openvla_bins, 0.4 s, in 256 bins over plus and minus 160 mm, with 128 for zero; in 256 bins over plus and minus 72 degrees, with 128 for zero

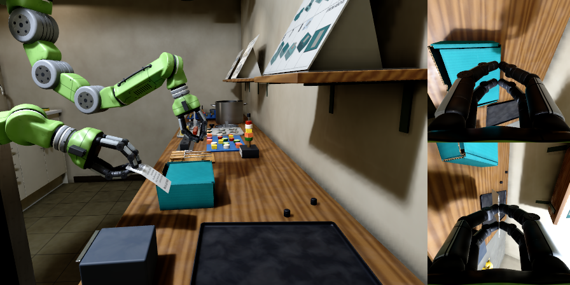R -192 54 678, 92 38 14, 40 -90 -17, 0, tips 18 -5 145, 18 6 146, -18 6 146, -18 -5 145. L -51 -20 976, 37 90 21, 93 -37 -3, 0, tips 18 6 147, 18 -8 147, -18 -9 146, -18 6 147. Base. Camera 361, -3 -98 -21

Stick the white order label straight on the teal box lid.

160 110 207 128 129 127 0 128 128 128 128 128 128 128 128 128 128 128 128 128 128 128 128 128 128 0 128 117 123 128 143 120 128 142 120 128 112 120 128 128 128
